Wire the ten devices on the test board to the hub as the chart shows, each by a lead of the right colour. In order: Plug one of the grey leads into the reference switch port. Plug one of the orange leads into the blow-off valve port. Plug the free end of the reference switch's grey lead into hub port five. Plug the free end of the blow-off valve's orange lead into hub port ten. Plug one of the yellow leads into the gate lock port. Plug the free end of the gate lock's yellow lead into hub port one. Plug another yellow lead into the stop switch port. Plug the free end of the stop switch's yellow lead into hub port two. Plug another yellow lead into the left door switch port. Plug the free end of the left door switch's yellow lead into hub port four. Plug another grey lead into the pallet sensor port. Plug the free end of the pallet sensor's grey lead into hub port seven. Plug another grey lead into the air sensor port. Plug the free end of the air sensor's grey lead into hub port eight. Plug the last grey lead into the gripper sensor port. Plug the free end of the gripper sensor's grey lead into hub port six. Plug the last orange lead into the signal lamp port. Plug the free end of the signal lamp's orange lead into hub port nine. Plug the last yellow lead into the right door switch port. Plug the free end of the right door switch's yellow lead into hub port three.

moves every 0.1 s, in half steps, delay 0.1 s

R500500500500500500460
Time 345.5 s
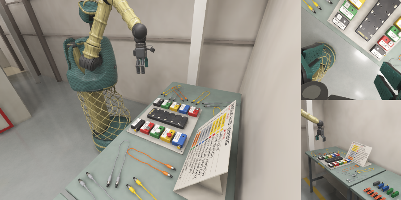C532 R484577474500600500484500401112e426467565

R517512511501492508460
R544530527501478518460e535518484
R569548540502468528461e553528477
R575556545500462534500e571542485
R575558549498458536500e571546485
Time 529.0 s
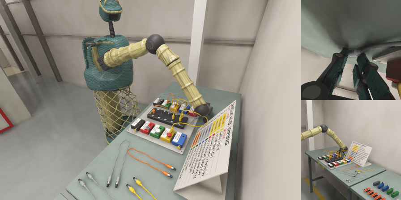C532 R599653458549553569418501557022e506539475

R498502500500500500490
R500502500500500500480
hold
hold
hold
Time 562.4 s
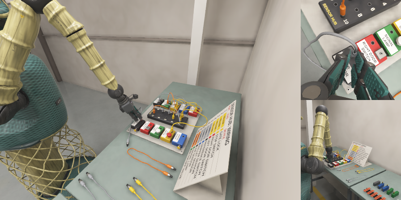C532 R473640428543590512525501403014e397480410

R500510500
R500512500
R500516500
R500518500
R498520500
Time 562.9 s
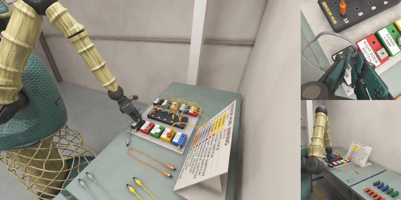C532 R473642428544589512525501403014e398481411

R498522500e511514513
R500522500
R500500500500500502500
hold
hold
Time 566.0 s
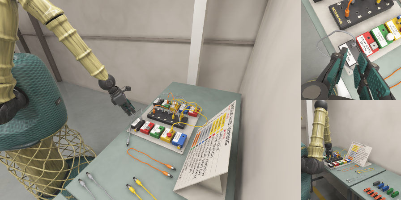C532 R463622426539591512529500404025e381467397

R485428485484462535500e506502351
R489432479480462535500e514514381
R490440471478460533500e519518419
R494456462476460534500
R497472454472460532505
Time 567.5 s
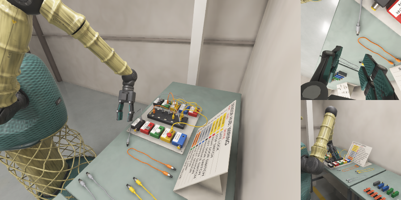C532 R460620400487579440598500479050e404482391

R495582490468468502500e533562614
R496576494476476502500e544564559
R498554496486486499500e539548516
Re520522501
R498504500
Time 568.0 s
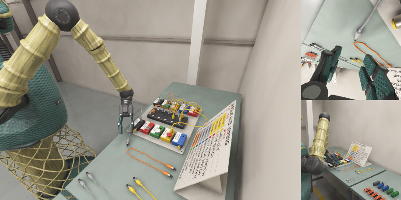C532 R459640397503560420600500504050e415497412

R496498502500498500500
R500502500500498500477
R502520500500502500500
R500546500500504500500
R500556502
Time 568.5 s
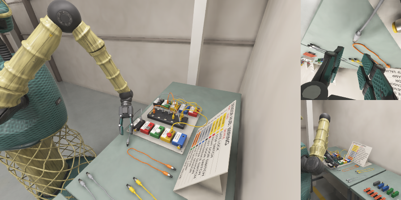C532 R459642398503560420600500504032e416498413

R500550500500502500500e527540510
R500536500e520528505
R500524500e512520503
R498514500e506510504
Re502504502
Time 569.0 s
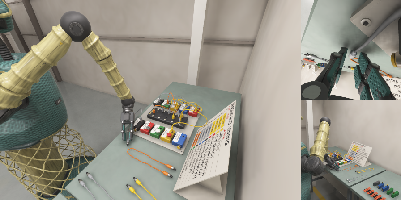C532 R459654398502560420600500502027e422508416

R498504500500500500490
R498504500500500500490
R500504500502500500490
R500504500502500500491
R500504500500500500492
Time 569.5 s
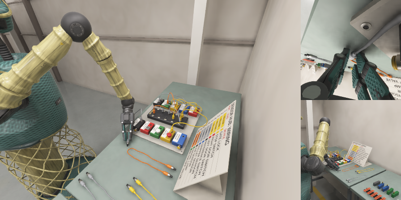C532 R459654398502560420600499502016e422508417

R500504500500500500493
R502504500500500500493
R500504500502500500493
hold
hold
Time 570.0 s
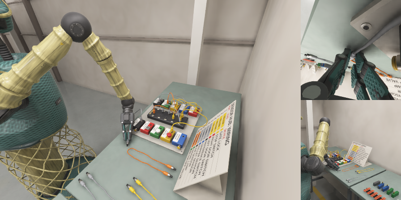C532 R459654398502560420600499502014e422508417

R502480500504502500500
R504452498510504501500
R506420498520510501500e468428414
R510402499528514498500e460418384
R520396505534518498500e454422371
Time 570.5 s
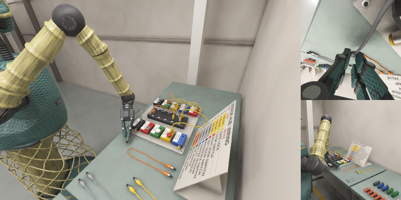C532 R460644398499566424600500499014e418499408

R527396512538520498500e453434369
R535398522540522497500e458450372
R542400527540522495500e462466380
R550410537544524491500e471482390
R559420544545526489500e481496399
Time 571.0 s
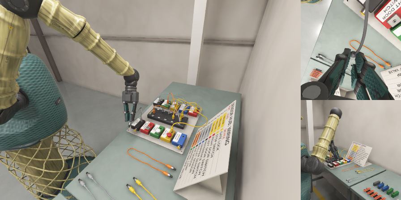C532 R469615402491589456598499479014e404482369

R566436554547526487500
R568454562549526485500
R570478566547526481500
R570498568547526479500
R567524568546526475500
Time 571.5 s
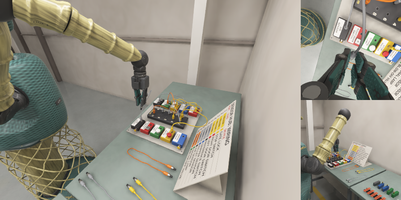C532 R486602417499600498590500456014e405487352

R564546566544528473500
R556566561542526473500
R548582555538524471500
R537592546534524472500
R529592538530522474500
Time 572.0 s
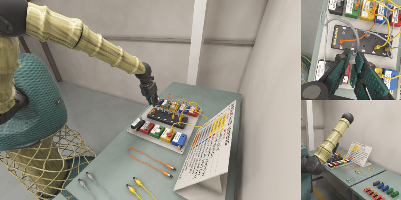C532 R501615432523593529578500438014e412494351

R520580529521514481500
R513566519513508487500
R509552509
R504538504502502498500
R500522502
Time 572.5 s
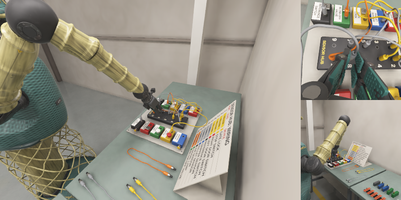C532 R506635439540582540571500429014e420500362

hold
hold
hold
hold
hold
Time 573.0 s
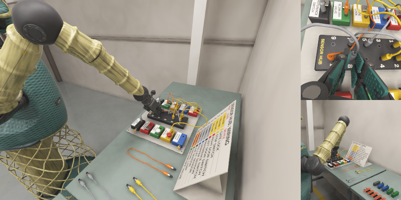C532 R506638439540582540570500429014e421501363

hold
R500504500
R500510500502500500500
R500512500
R500510500
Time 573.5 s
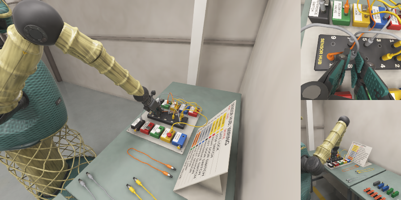C532 R506639439540582541570501429014e422502363

R500510500
R498512500
R498512500
R500512500
R500516500
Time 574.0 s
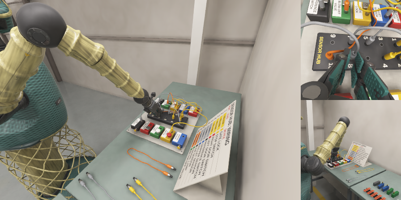C532 R506641439541582541571501429014e423503363

R500518500
R500520500
R500522500
R500526500
R500522500
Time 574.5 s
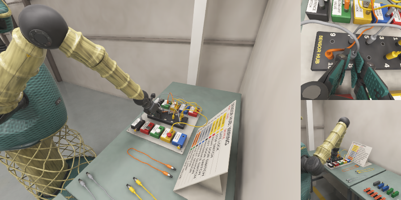C532 R506643439541581542571501429014e424505364

R500526500
R500530500
R500502500498500502500
R500498500
R502498500498500502500
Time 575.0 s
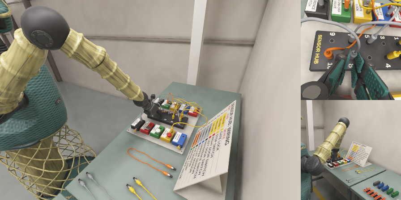C532 R507644439541581542571501429014e424505364

R500498500
hold
hold
R498498500498500500511
hold
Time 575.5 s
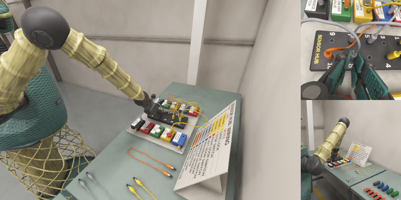C532 R507644439541581542571501429014e424505365

hold
hold
R491484491
R478454477
R466426464
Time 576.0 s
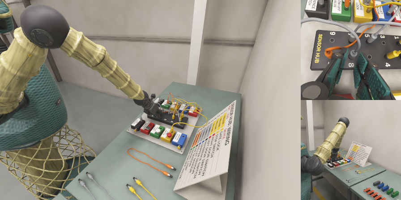C532 R506643438541582541570500429025e423503364

R455414457500500502500
R455412457496504506500
R457410459491512513500
R449422455483520519500
R434440444476526528500
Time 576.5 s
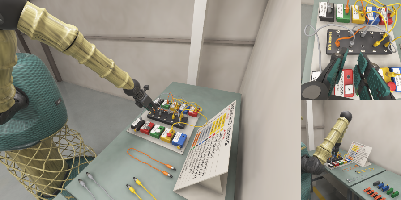C532 R494619426539585535566501425025e401482355

R428462433474532534500
R427476429476534538500
R431484428476536540500e461470525
R433490428479536541500e475482518
R437494428483534541500e489490509
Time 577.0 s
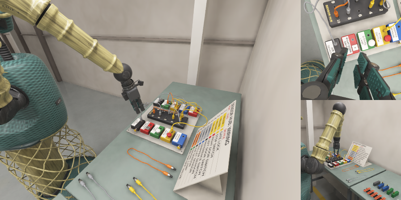C532 R475610408516598508540501408025e387471362

R439498428485534543500e498498500
R439502426487536545500e507506490
R441506422491536545500
R443508422495536544500
R441512420497536546500
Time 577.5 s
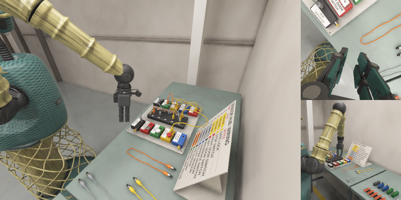C532 R458610388478598499508501400025e388473357

R439516418499534546505
R438520414503534544500
R438524414505534544507
R438526414507534542500
R438530416509532540505e517546415
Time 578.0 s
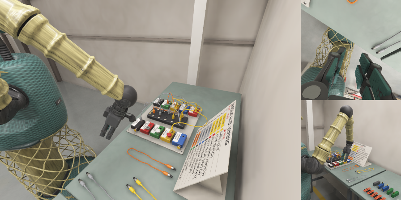C532 R443614367447584512479501402035e392479344

R437534418510530537500
R437540418514530533505
R439546422514528531500
R443552428514526529505
R448560435514524527500
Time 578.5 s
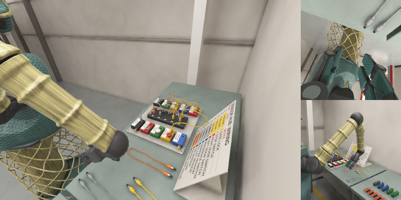C532 R427624345431561539452500413045e394492321

R457564449511518519500
R470564468507510512500
R485548485502504506500
R496522498
hold
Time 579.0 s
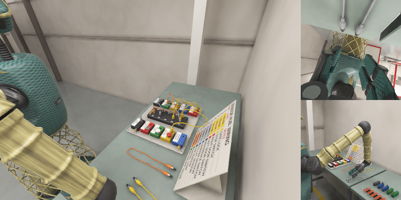C532 R417640333429545554439499421050e399509306

R498498502500500498500
hold
R500516500500500500477
R502542500e519536487
R502556500
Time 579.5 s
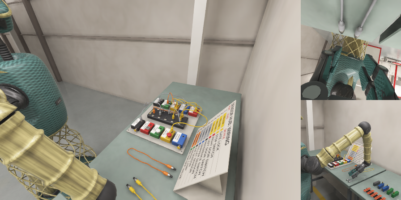C532 R417643333429546554439500420044e401512305

R502552498502500500500
R500538500
R498526502
R498514502
hold
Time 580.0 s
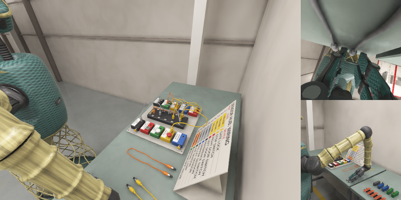C532 R417654333429545554440500420027e405520303

hold
R500502502500500498473
hold
hold
hold
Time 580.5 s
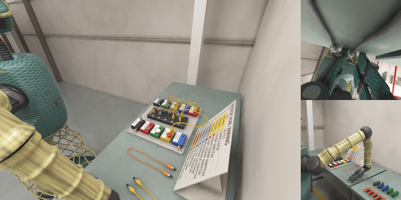C532 R417654333429545554440500420014e405520303

R500502502
hold
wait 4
R502478504498498496500
R504454506496496494500
R515426513493490490500
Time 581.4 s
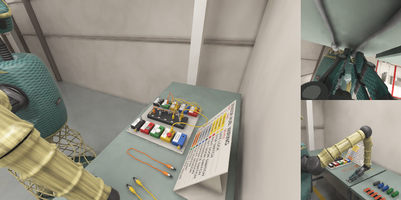C532 R418651333429547553440500420014e405518304

R527414520491486487500
R544412527489484483500e472418556
R556418532487482481500e476428558
R566424536487482479500e482436561
R571428538488480477500
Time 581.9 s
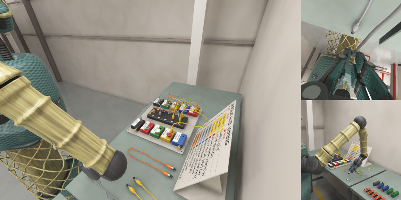C532 R428629339431562538452500412014e397498316

R573434541490480477500
R575438543490480475500
R579444543490480475500
R581446543490480473500
R583452545492478470500
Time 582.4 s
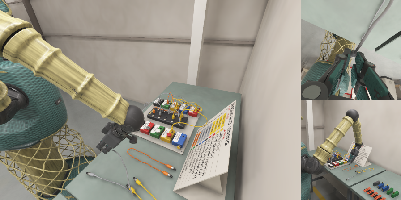C532 R449612350442579519469500405014e395485333

R583456545494476468500
R587458546496476466500e494484538
R591464546496476466500e498488534
R593470546496476466500e502492532
R595476548498476464500
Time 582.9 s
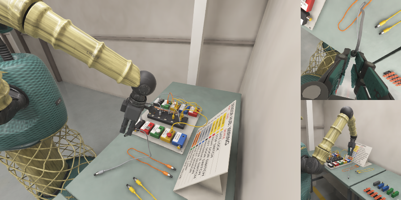C532 R475600363468595502494500400014e395479348

R595484548502474462500
R597490546504474462500
R599500544504474464500
R599510546506474464500
R597524544508476463500
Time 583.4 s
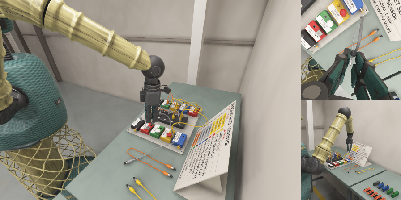C532 R499598375496600499516500401014e398481353

R595534540510476463500
R589548536510476467500
R584560531512478469500
R574574529512478469500e548560463
R564582524512480471500
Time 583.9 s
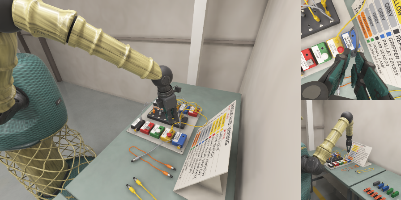C532 R523610385524597509537500407014e409491351

R549588519512482475500
R539588514513484479500
R527578510509490485500
R516562507505496492500
R506546504
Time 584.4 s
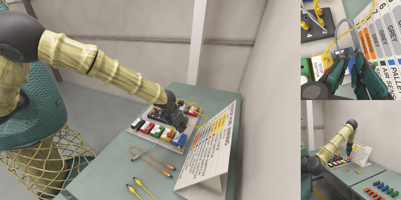C532 R535633390539590522550500413014e422510342

R502536502
R500520500
hold
hold
hold
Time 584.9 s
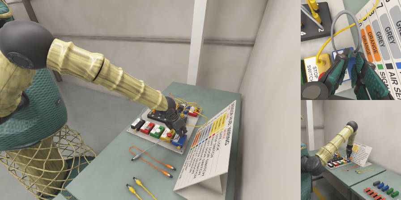C532 R536638390539589522550500413014e424512343

hold
R498504500504500496500
R496508500505500490500
R494510500505500490500
R498508502
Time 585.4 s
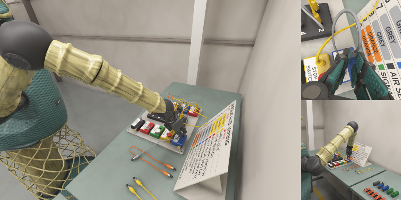C532 R535639390544586525550500413014e424513341

R500510502
R500510502
R498510500
R498512500
R498516500
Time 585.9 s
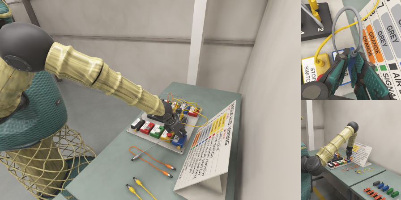C532 R535641390545586526550500413014e424514340

R498520500
R500526500
R500530500
R502502500500500502500
R502498502498500504500
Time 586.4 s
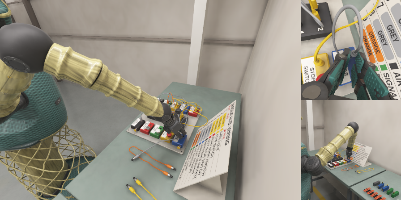C532 R535641390546585526550500413014e424514340

hold
hold
hold
hold
R498504500500500502500
